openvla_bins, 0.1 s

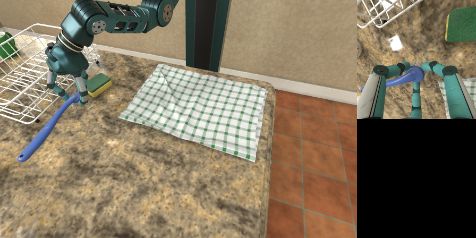R -318 -71 582, -16 75 64, 94 -9 34, 36, tips 0 -25 152, 19 11 151, -27 16 152. Camera 498, -4 -61 -79

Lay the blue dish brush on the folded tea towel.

128 128 128 128 128 128 35 128 128 128 128 128 128 128 128 128
